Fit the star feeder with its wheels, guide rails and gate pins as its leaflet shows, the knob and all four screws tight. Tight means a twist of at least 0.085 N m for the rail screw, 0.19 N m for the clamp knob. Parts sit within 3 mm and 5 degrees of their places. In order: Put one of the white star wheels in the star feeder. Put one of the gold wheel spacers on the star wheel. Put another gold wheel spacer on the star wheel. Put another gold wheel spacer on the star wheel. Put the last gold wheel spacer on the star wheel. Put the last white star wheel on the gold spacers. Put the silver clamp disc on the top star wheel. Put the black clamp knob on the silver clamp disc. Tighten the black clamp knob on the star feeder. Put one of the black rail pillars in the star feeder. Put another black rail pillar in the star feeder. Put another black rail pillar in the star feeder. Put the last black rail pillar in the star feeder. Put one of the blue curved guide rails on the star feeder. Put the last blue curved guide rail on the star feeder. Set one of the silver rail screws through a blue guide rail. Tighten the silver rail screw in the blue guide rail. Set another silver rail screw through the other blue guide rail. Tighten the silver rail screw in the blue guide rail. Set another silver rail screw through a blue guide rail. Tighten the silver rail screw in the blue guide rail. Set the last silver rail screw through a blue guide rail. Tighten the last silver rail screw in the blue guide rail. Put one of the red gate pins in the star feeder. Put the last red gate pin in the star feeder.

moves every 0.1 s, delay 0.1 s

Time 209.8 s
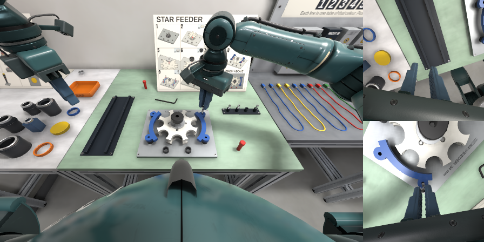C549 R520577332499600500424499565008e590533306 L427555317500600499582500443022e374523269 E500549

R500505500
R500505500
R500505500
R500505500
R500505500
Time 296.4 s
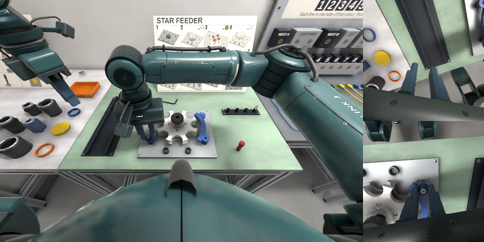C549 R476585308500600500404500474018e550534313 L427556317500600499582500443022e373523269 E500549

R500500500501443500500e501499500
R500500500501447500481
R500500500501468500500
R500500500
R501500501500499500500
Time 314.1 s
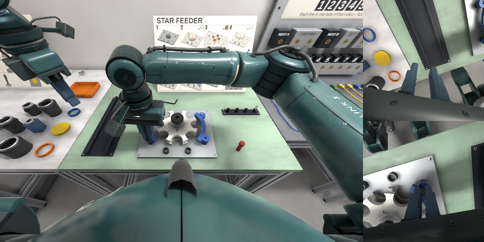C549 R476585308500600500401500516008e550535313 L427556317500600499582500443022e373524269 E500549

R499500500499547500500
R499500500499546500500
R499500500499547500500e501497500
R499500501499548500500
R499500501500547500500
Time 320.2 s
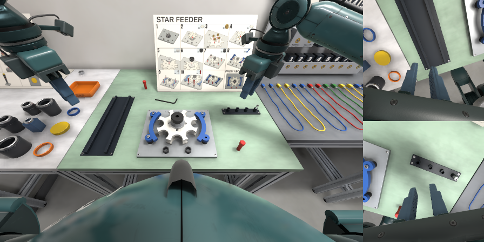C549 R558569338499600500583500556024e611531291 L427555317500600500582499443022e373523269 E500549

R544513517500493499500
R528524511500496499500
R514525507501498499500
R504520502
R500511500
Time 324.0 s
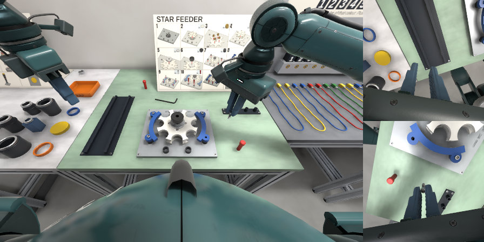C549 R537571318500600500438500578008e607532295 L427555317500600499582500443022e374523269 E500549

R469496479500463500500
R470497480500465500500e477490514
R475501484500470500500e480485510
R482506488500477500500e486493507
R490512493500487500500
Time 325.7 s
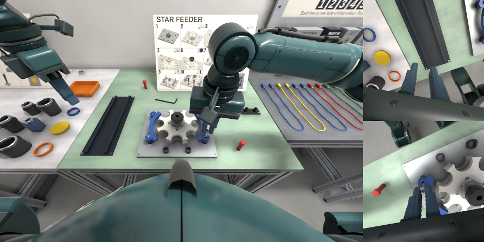C549 R520577307500600500402500518008e593532304 L427555317500600499582500443022e374523269 E500549

R500505500
R500505500
R500505500
R500505500
R500505500
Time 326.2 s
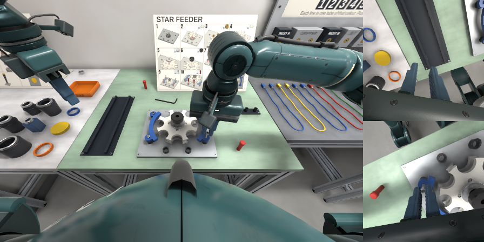C549 R520579307500600500402500518008e594533304 L427555317500600499582500443022e374523269 E500549

R500505500
R500505500
R500505500
R500505500
R500504500
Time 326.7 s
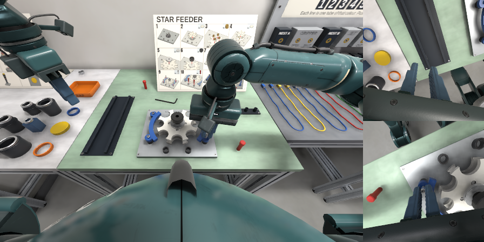C549 R520582307501600500402500518008e594535304 L427555317500600499582500443022e374523269 E500549

hold
hold
R501502499499523500500
R501502499499545500500
R500502499499552500500e500495500
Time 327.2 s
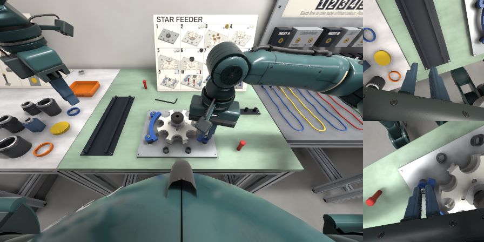C549 R520583307500600500405500532008e594535304 L427555317500600500582499443022e374523269 E500549

R500502499499554500500
R500502500499554501500
R500502500498553501500
R500502500498553500500e499497500
R499502500499554500500
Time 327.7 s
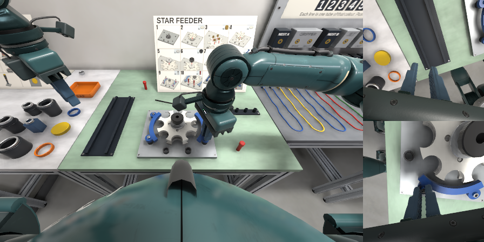C549 R520584307500600500476500597008e594535304 L427556317500600500582500443022e373523269 E500549

R499502501499554500500
R499502501499553501500
R499502501499553501500e501496499
R500502501499553500500
R500502502499553500500
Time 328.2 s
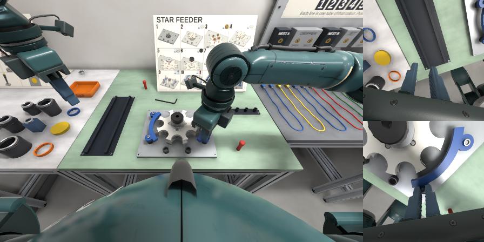C549 R520583307500600500570500571008e594532304 L427556317500600500582500443022e373523269 E500549

R500502502500553500500
R500502502500554500500e502494499
R500502502500554501500
R501502502500554501500
R501502502500554500500
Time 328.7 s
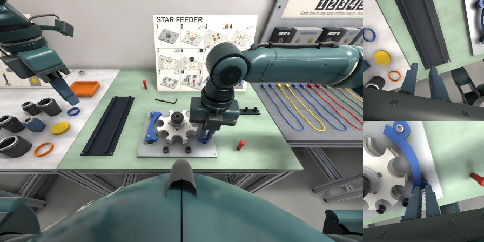C549 R520583307500600500598500479008e594529304 L427555317500600500582500443022e374523269 E500549

R501502502499553500500
R501502502499549500510e500494499
R502502502500532500500
hold
R500500500500502500500
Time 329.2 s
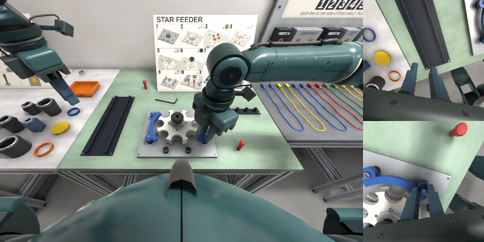C549 R520584307500600500547500412018e595527303 L427556317500600500582500443022e374523269 E500549

R499499500500496500500
R500499500501476500500
R500500500501454500500
R500500500501445499500
R500500500501443499500
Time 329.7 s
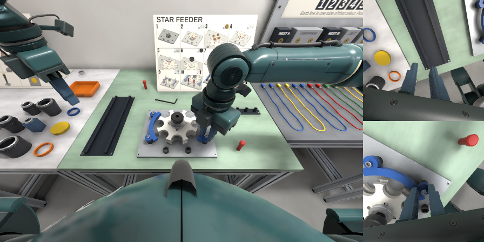C549 R520584307500600500574500432018e595529303 L427555317500600499582500443022e373523269 E500549

R500500500501443500500e500503500
R500500500501443500500
R500500500501442499500
R500500500501443499500
R500500500501443500500e499502500
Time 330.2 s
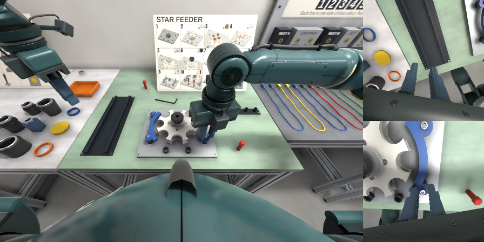C549 R520584307500600500594500534018e594531304 L427555317500600499582499443022e373523269 E500549

R500500500501443500500
R500500500501443499500
R500500500501444499500
R500500500501443500500e500503500
R500500500501443500500
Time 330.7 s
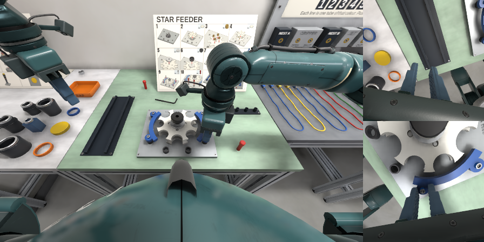C549 R520583307500600500513500599018e594533304 L427555317500600499582499443022e374523269 E500549

R500500500501443500500
R500500500501444499500
R500500500501444499500e498500501
R500500500501442500500
R500500500501443500500
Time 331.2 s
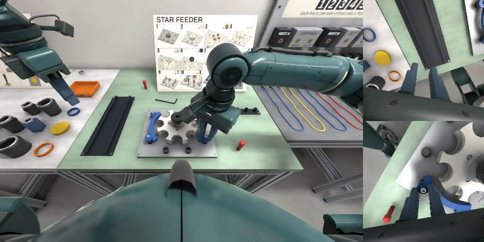C549 R520584307500600500412500548018e594536304 L427556317500600500582499443022e373523269 E500549

R500500500501444500500
R500500500501444500500
R500500500502444500500e500501500 Le501500500
R500500500502442500500
R500500500501447500481
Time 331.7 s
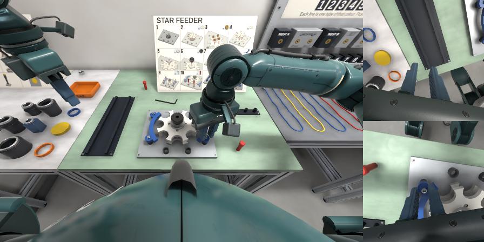C549 R520584307500600500411500454018e594537304 L427556317500600499582500443022e373523269 E500549

R500500500500468500500
R500500500500488500500
hold
hold
hold
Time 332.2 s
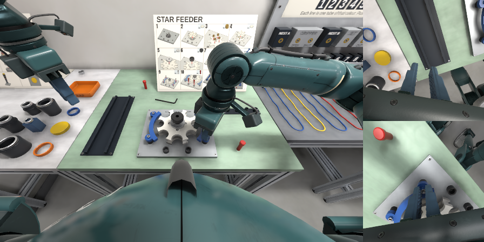C549 R520583307499600499446499416009e594538304 L427555317500600500582500443022e374523269 E500549

R501500501500525500500
R501500501500550500500e499495500
R501500501499558500500 Le500502501
R501500501499558500500e499495500
R501500501499558500500
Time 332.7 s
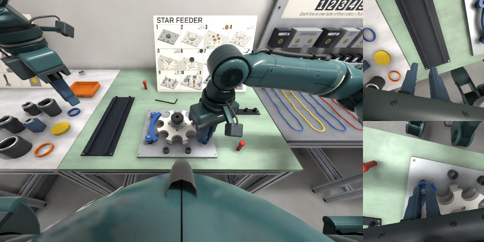C549 R520584307499600500405499469009e594537304 L427556317500600499582499443022e373523269 E500549

R501500501499559500500
R501500501499559500500e499496500
R501500501499558500500
R501500501499559500500e501493499
R501500501499559500500
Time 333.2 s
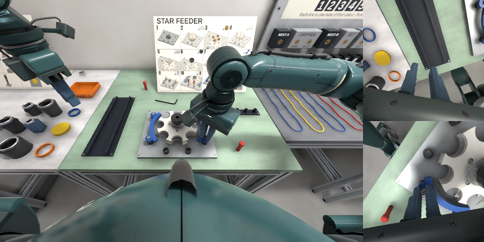C549 R520584307499600500429499570009e594536304 L427556317500600500582500443022e373523269 E500549

R501500501498558500500
R501500501499558500500
R501500501499559500500
R501500501499559500500
R501500501499559500500e501492499
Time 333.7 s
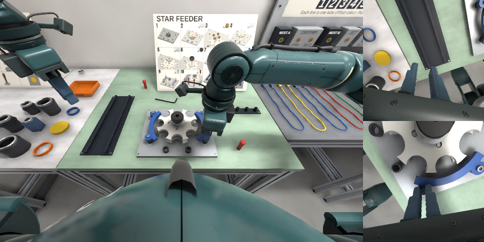C549 R520583307500600500530500595009e594533304 L427555317500600500582500443022e374523269 E500549

R501500501499558500500
R501500501499558500500
R501500501499558500500
R501500501499559501500
R501500501499559501500
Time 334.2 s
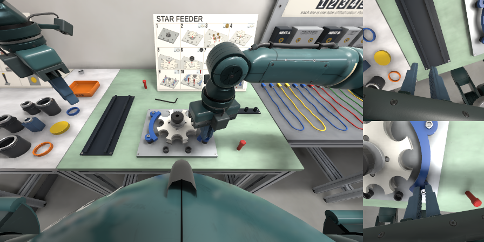C549 R520583307500600500598500518009e594530304 L427555317500600499582500443022e374523269 E500549

R501500501499559500500e501492499
R501500501499558500500
R501500501499559500500
R501500501499555500510
R501500501500534500509
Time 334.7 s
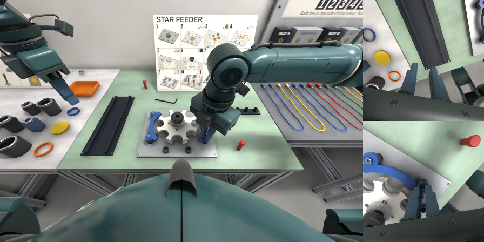C549 R520584307500600500561500421009e595528303 L427555317500600499582499443022e374523269 E500549

R500500500500513500500
hold
R500500500500496500500
R500500500500476500500
R500500500501454500500e500502500
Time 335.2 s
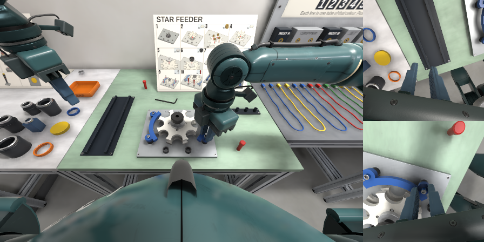C549 R520584307500600500551500414018e595528303 L427555317500600499582499443022e374523269 E500549

R500500500501445500500
R500500500501443499500
R500500501501443499500
R500500500501443500500e501502500
R500500500501443500500
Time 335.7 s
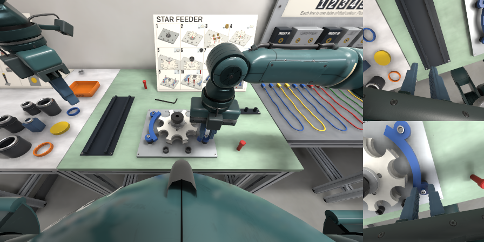C549 R520584307500600500600500501018e594530304 L427555317500600499582499443022e374523269 E500549

R500500500501443500500
R500500500501443500500
R500500500502444499500
R500500500502443499500e498501501
R500500500501443500500
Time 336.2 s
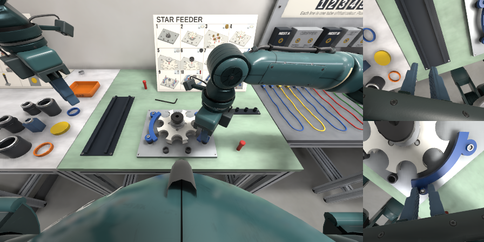C549 R520584307500600500546500589018e594533304 L427556317500600499582500443022e373523269 E500549

R500500500501443500500
R500500500501443499500
R500500500501443499500e498501501
R500500500501443500500
R500500500501444500500
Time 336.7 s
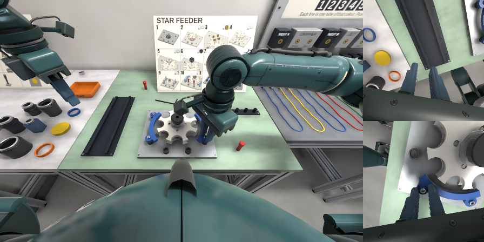C549 R520585307500600500442500581018e594535304 L427556317500600500582499443022e373524269 E500549

R500500500501444500500
R500500500502443500500
R500500500502443500500
R500500500501443499500e500501500
R500500500501442499500
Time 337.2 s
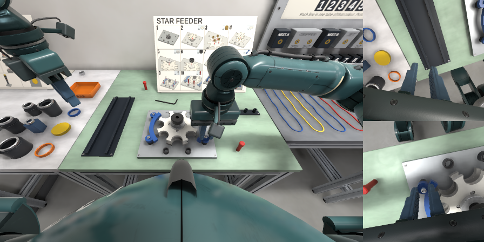C549 R520585307500600500401500487018e594538304 L427556317500600499582500443022e373523269 E500549

R500500500501443500500
R500500500501447500482e499501500
R500500500501468500500
R500500500500488500500
hold
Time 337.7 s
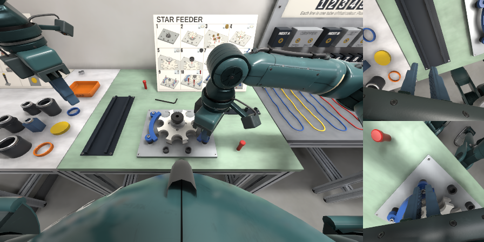C549 R520584307500600500444500417009e594537304 L427555317500600500582500443022e374523269 E500549

hold
hold
R501500501500525500500
R501500501500549500500
R501500501499558500500
R501500501499559500500e499495500
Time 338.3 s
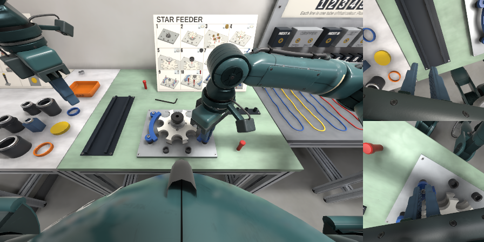C549 R520584307499600500419500441009e594537304 L427555317500600499582500443022e374523269 E500549

R501500501499559500500
R501500501499559500500
R501500501499558500500e501494499
R501500501499557500500
R501500501499558500500
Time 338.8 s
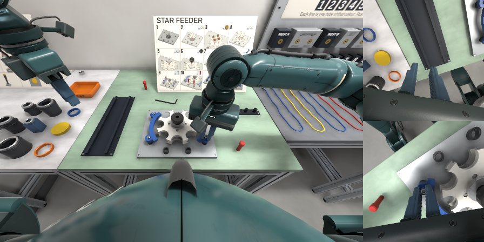C549 R520583307499600500410500544009e594535304 L427555317500600499582500443022e374523269 E500549

R501500501499558500500
R501500501499559500500
R501500501499559500500
R501500501499559500500
R501500501499559500500e499494500
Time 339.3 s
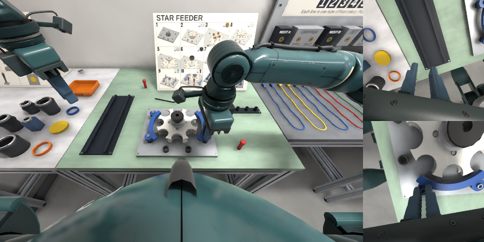C549 R520582307500600500498500600009e594533304 L427554317500600500582500443022e374523269 E500549

R501500501499558500500
R501500501499559500500
R501500501499558500500e502495499
R501500501499558500500
R501500501499559500500
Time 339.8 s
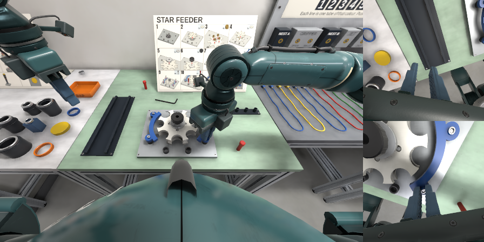C549 R520584307500600500588500548009e594532304 L427556317500600499582499443022e374523269 E500549

R501500501499558501500
R501500501499559501500e501492498
R501500501499558500500
R501500501499558500500
R501500501499555500510
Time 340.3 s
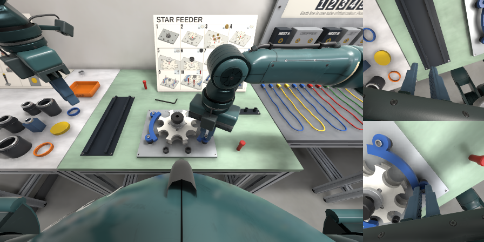C549 R520584307499600500583500445009e595529303 L427555317500600500582500443022e374523269 E500549

R501500501500534500509
hold
R500500500500502500500
R500500500500497500500
R500500500500476499500
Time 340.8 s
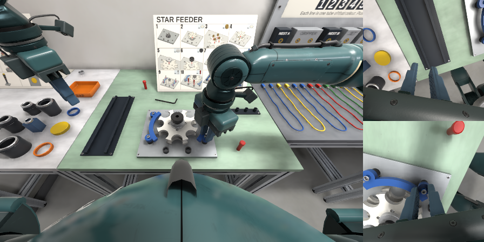C549 R520584307499600500544500410018e595528303 L427556317500600499582500443022e373523269 E500549

R500500500501454499500
R500500500501446500500e500503500
R500500500501443500500
R500500500501443500500
R500500500501442499500
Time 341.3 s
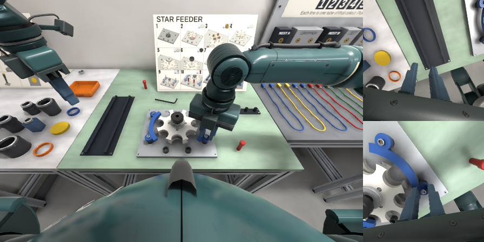C549 R520584307500600500595500468018e595529303 L427555317500600499582500443022e374523269 E500549

R500500500501443499500e499501501
R500500500501444500500
R500500500501444500500
R500500500501444499500
R500500500501443499500
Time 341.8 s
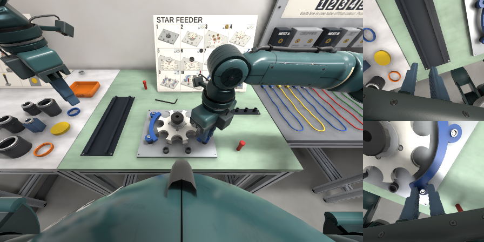C549 R520584307499600500572501570018e595532304 L427556317500600500582500443022e373523269 E500549

R500500500501443500500e499501500
R500500500501442500500
R500500500501443500500
R500500500501443500500
R500500500502443500500e499501500
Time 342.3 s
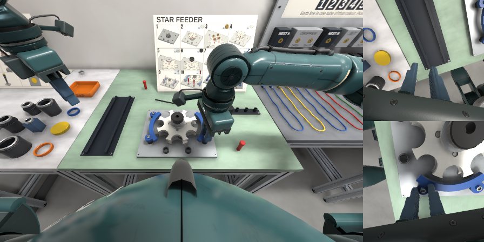C549 R520584307500600499471500596018e594534304 L427556317500600499582499443022e373523269 E500549

R500500500502443500500
R500500500501442499500
R500500500501443499500
R500500500501443500500
R500500500501443500500e500502500
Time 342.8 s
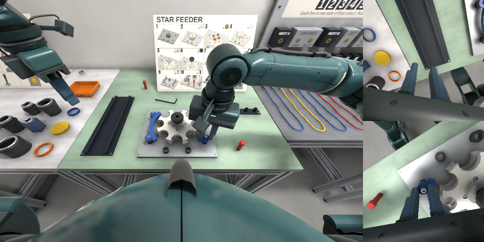C549 R520584307500600500402500518018e594536304 L427556317500600499582499443022e374523269 E500549

R500500500501443500500
R500500500501443500500
R500500500501447500482
R500500500501467500500e500499501
R500500500501489500500
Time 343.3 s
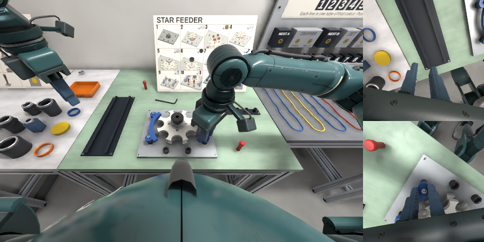C549 R520584307500600500436500423014e594539304 L427556317500600499582500443022e373523269 E500549

hold
hold
hold
R501500501499525500500
R501500501499549500500
R501500501499557500500
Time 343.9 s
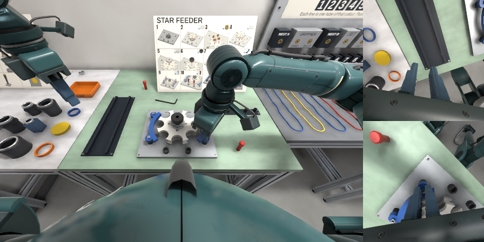C549 R520584307500600500433499426008e594538304 L427556317500600499582499443022e373523269 E500549

R501500501499558500500e501494500 Le500500499
R501500501499558500500
R501500501499559500500
R501500501499559500500
R501500501499559500500
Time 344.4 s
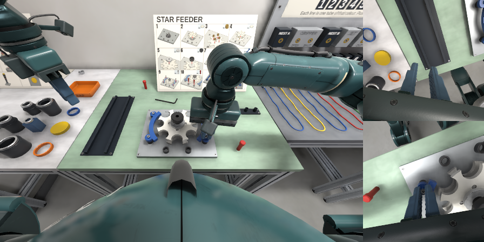C549 R520584307499600500403500523008e594536304 L427555317500600500582500443022e374523269 E500549

R501500501499559500500e502493499
R501500501499558500500
R501500501499559500500
R501500501499558500500
R501500501499558500500
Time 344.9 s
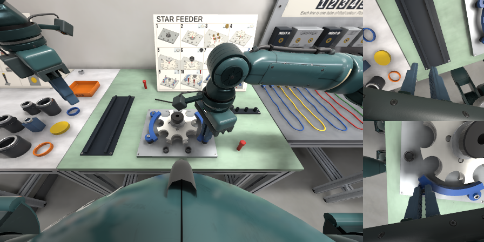C549 R520583307500600500476500597008e594534304 L427555317500600499582500443022e374523269 E500549

R501500501499558500500
R501500501499558500500e502493499
R501500501499558500500
R501500501499559500500
R501500501499558501500
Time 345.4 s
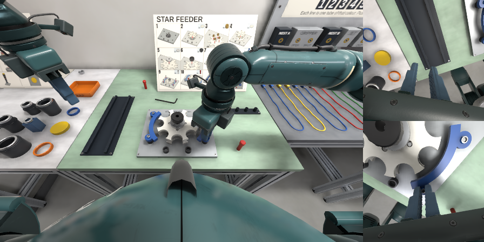C549 R520584307500600500575500566008e594532304 L427555317500600500582500443022e374523269 E500549

R501500501499559501500
R501500501499558500500e501493499
R501500501499558500500
R501500501499559500500
R501500501499559500500
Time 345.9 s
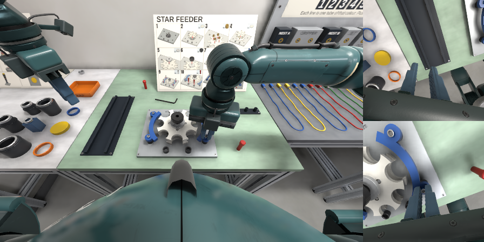C549 R520584307500600500594500465008e595529304 L427555317500600500582500443022e374523269 E500549

R501500501499555500510
R501500501500535500500
hold
R500500500500502500500
R500500500500497500500
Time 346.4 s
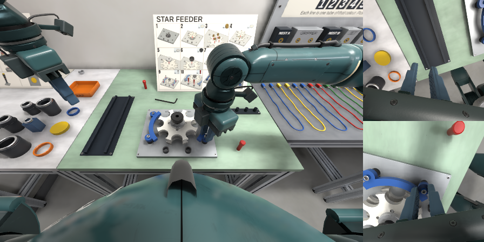C549 R520584307500600500545500411018e594528303 L427555317500600499582500443022e374523269 E500549

R500500500500476500500e500499500
R500500500501454500500
R500500500501445500500
R500500500501443499500
R500500500501443499500e499504501
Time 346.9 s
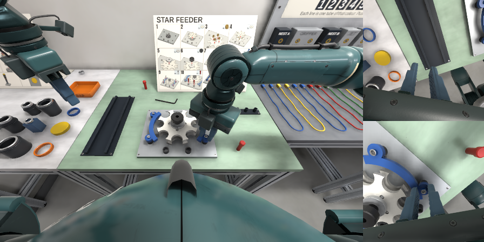C549 R520584307500600500587500450018e595530303 L427556317500600499582500443022e373523269 E500549

R500500500501443500500
R500500500501444500500
R500500500501443499500e499503501
R500500500501442499500
R500500500501443500500
